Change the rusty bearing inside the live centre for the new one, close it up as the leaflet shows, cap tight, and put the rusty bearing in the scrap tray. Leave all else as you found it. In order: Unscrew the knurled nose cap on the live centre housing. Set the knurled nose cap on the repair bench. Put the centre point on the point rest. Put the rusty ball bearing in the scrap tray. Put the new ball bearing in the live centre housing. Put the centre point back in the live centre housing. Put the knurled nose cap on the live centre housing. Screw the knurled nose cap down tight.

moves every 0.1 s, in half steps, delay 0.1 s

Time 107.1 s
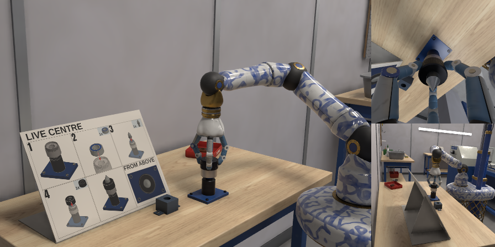C513 R524613597500600500583500444050t500467646i528517646m472516646e595549637

R502498501500612500500e510466479
R502498501500612500500
R500498503498610499500
R502498501498612499500e507468474
R503498503500612500500
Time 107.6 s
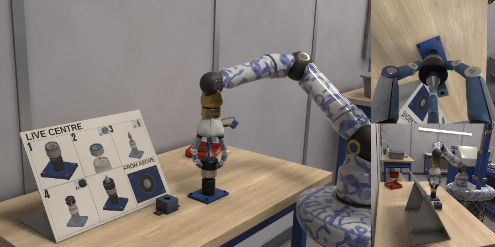C513 R524613597500600500486500401049t500467646i528517646m472517646e598540630

R503498503501612498500
R502498501500612497500e504470469
R500498503498610499500
R502498504500610500500
R502498501500612500500e505474467
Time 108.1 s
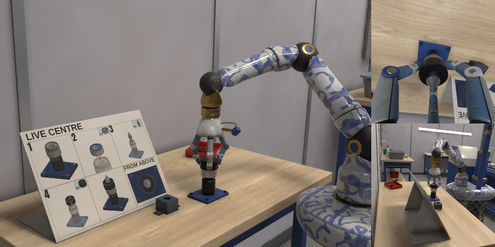C513 R524613597500600500408500461049t500468646i529517646m472517646e599531622

R502498501500612500500
R500498503500612500500t500532484i461476474m538476475
R502498504500612500500e502482467
R502496504500610500500
R502498504500612500500
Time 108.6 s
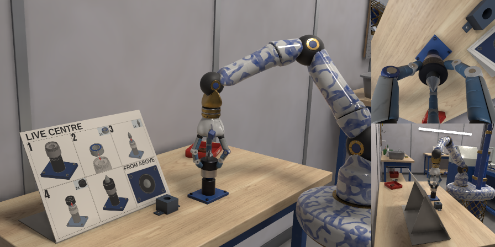C513 R524613597500600500419500559049t500467646i529516646m473517646e600525613

R500498503500612500500
R500496503500612500500e500488473
R500496503500610500500t500534484i460478474
R500498503500610500500
R500498503500612500500
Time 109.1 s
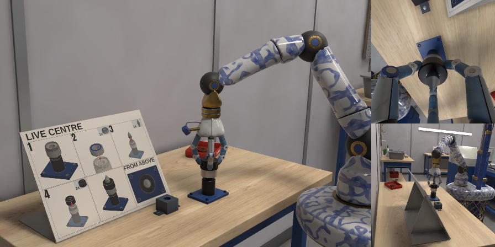C513 R524613597500600500499500600050t500466646i529515646m473516646e600521605

R499496504500608500500
R499496504502590501500i457482473m534474475e500494484
R499496504502568501500i453489474m529467476
R500496506500548500500t500533484i454495476m525462476
R502496504501534498500t500532485i456501479m522458477
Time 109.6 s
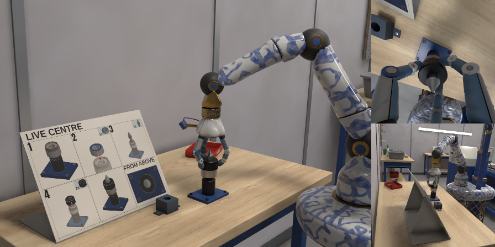C513 R524613597500600499576501564049t500467646i532502645m482528645e600520600

R503496503501520498500t500530487i459507482m519456479
Rt501528489i461511485m515454481
R506494502502506501500t501526490i462515486m512454482
Rt501525490i464516487m511455483
Rt501524491i464516488m511456485
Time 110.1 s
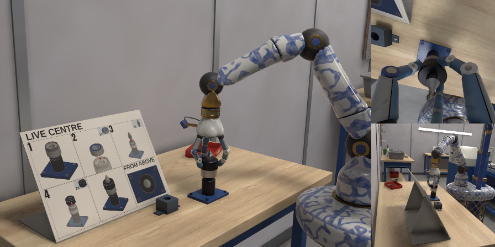C513 R524613597500600499582501557049t500467646i530501645m482529644e599520599

Rt501518494i471506491m514467488
Rt500506499i491500498m506489498
Rt500499500i501500500m500501500
Ri501501500m499501500
Rt500500499i501502500m498501500
Rt500500499i501502500m497501500
Rt500496499i504507500m492501500
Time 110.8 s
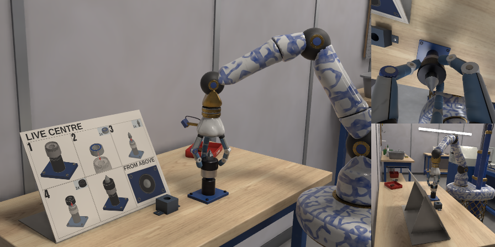C513 R524613597500600500583501555054t500463647i533501645m481530645e600519598

Rt500489500i511515501m485498502
Rt500487500i509517501m485498501
Rt500493500i505514501m488496501
Rt500500501i500509500m492495500
Rt500503500i498505500
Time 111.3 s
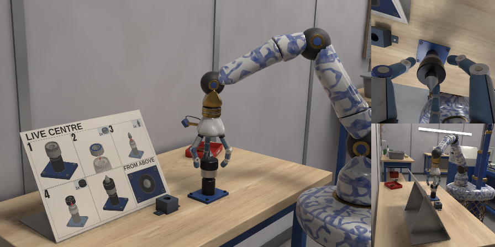C513 R524612597500600500584500555076t500451646i542518646m465528646e600519598

Rm497497500
R500498500t500501500
R500494500
R500476500
R500456500
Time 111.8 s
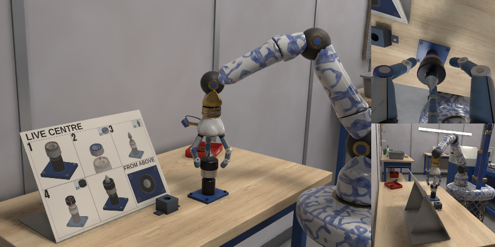C513 R524612597500600500584500555076t500454647i540523646m461523646e600519598

R500438500
R501428498
R510426498
R524428497
R541432493
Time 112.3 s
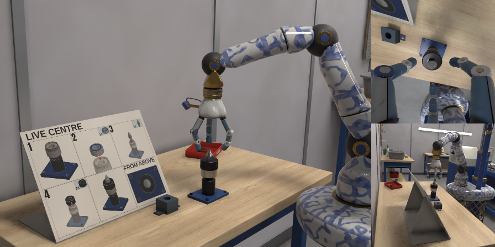C513 R525598597499600500584501555076t500454647i540523646m460523646e605516595

R550440491
R546452493
R534464495
R515480498
hold
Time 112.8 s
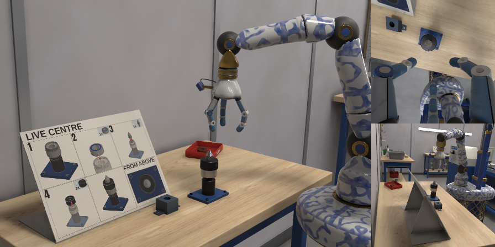C513 R536582595499600500584501555076t500454647i540523646m460523646e617510588

hold
R500500500
hold
hold
hold
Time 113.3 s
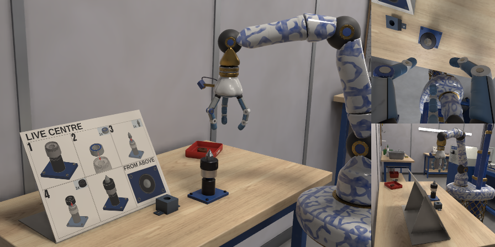C513 R536581595500600500584500555076t500454647i540523646m460523646e617510588

hold
hold
hold
hold
hold
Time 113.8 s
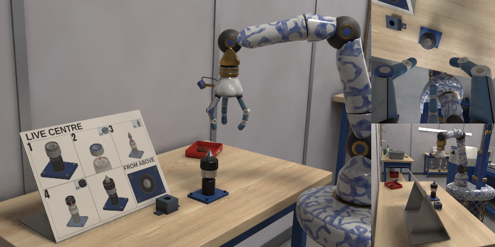C513 R536581595500600500584500555076t500454647i540523646m460523646e617510588

done
